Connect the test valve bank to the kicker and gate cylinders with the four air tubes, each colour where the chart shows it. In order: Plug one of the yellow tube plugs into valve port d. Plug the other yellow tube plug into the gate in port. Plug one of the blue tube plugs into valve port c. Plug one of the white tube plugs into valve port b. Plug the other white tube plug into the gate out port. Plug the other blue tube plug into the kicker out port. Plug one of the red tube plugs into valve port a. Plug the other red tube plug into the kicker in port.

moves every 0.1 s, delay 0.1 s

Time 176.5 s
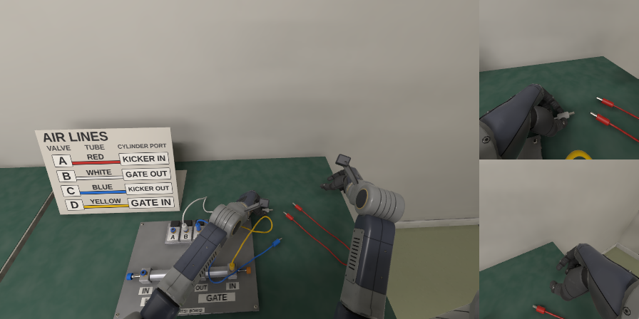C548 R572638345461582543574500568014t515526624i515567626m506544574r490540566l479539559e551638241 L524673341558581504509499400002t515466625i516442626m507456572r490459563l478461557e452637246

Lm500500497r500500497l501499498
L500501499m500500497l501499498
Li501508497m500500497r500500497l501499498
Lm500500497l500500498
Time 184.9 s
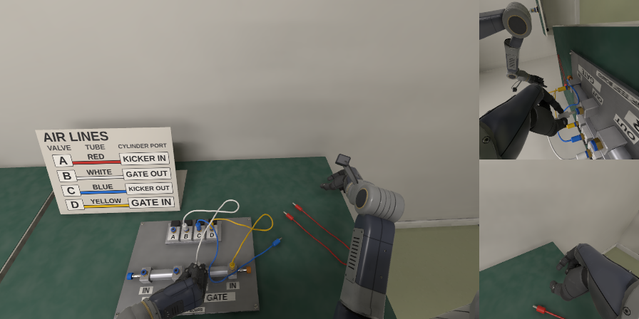C548 R572638345461582543574500568014t515526624i515567626m506544574r490540566l479539559e551638242 L475653286514546587401506513002t516466625i516442626m507456568r490458560l479460555e435607175

hold
L500500499500500500500
hold
hold
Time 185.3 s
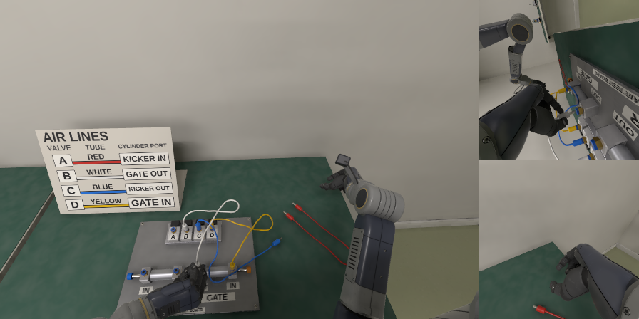C548 R572638345461582543574500568014t515526624i515567626m506544574r490540566l479539559e551638242 L475653286518545587402506517002t516466625i516442626m507456568r490458560l479460555e434607176

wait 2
L500500500
L500501501
hold
L500501500
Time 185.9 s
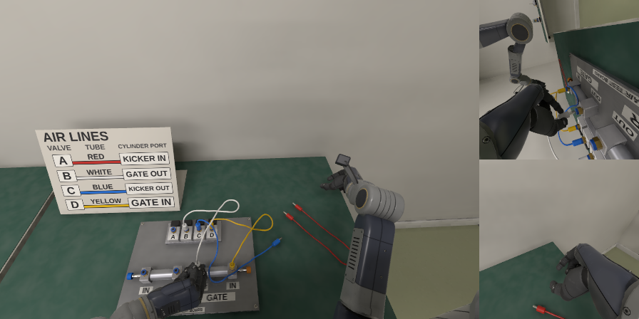C548 R572638345461582543574500568014t515526624i515567626m506544574r490540566l479539559e551638242 L475653287517545587402506517002t516466625i516442626m507456568r490458560l479460555e434608176

L500502499
L500502499
L500502499
L500503499
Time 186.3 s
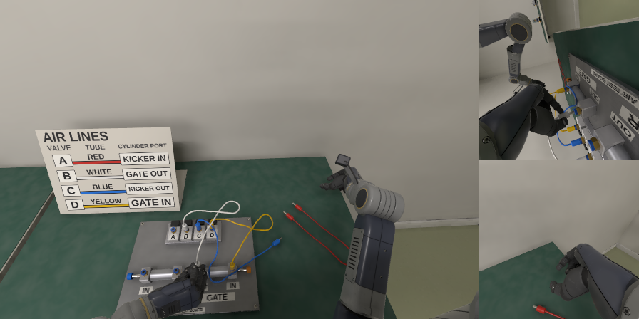C548 R572638345461582543574500568014t515526624i515567626m506544574r490540566l479539559e551638242 L475654287517546587402506517002t516466625i516442626m507456568r490458560l479460555e434608176

L500503499
hold
L500503500
hold
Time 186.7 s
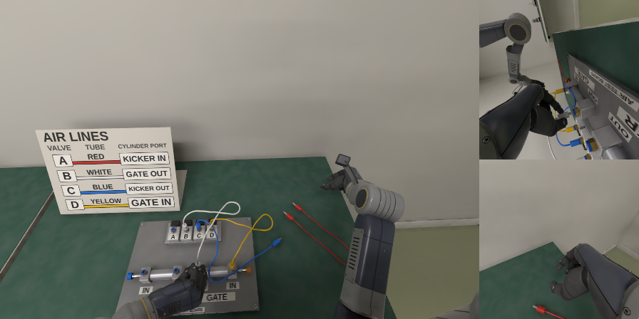C548 R572638345461582543574500568014t515526624i515567626m506544574r490540566l479539559e551638242 L475655287517545587402506517002t515466625i516442626m507456568r490458560l479460555e435608176

L500499499
hold
hold
hold
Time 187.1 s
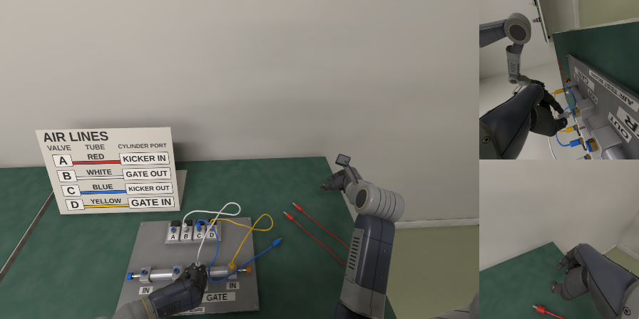C548 R572638345461582543574500568014t515526624i515567626m506544574r490540566l479539559e551638242 L475655287517546587402506517002t515466625i516442626m507456568r490458560l479460555e435608176

hold
hold
hold
hold
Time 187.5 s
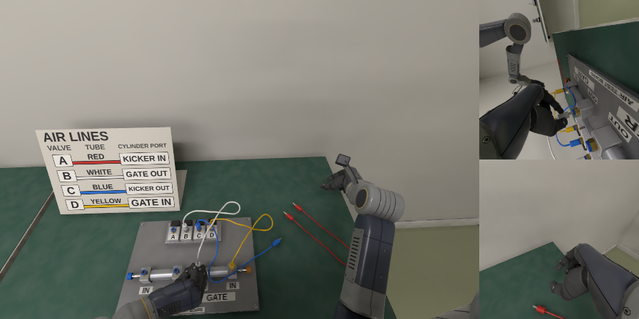C548 R572638345461582543574500568014t515526624i515567626m506544574r490540566l479539559e551638242 L475655287517545587402506517002t516466625i516442626m507456568r490458560l479460555e435608176

Li500504499
Lt500498499i500502499
Lt500501500i500499500
Lt500502500i500498500
Lt500503500i500497500
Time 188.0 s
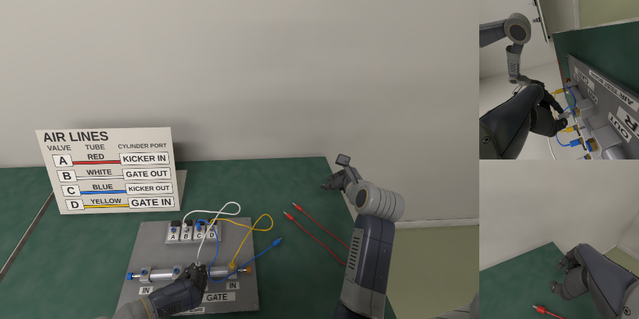C548 R572638345461582543574500568014t515526624i515567626m506544574r490540566l479539559e551638242 L475655287517545587402506517004t515467625i516441626m507456568r490458560l479460555e435608176

Lt500504500i499496500
Li499495500m500500502r500500502l500500502
Lt500501500i500497500m500501504l500501503
Lr499500503
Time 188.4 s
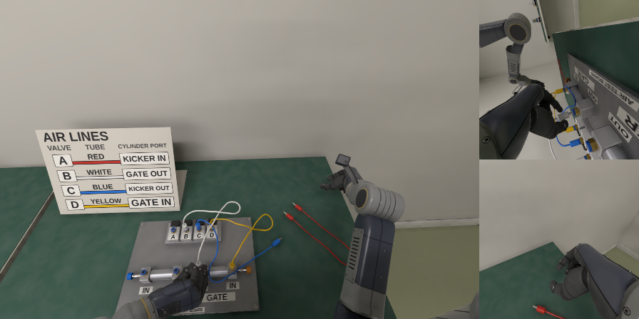C548 R572638345461582543574500568014t515526624i515567626m506544574r490540566l479539559e551638242 L475655287517545587402506517010t515471625i515436626m507456570r490459562l479460557e435608176

Lm499501503l500501503
Lm499500502r500500502
L500498499498500501500m500500502r500500502
L500495499495501502500
L500492500494501503500r500501501
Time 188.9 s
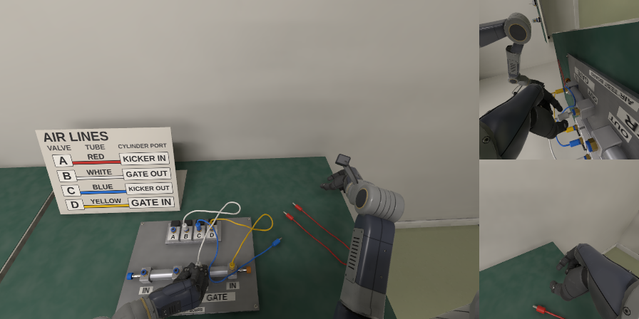C548 R572638345461582543574500568014t515526624i515567626m506544574r490540566l479539559e551638242 L475655287517548586402505517009t515470625i516436626m506457574r490459565l478461559e433608177

L500492501494500503500r500501501
L500492501493500503500
L501492502493500504500
L501493502494500503500e493506508
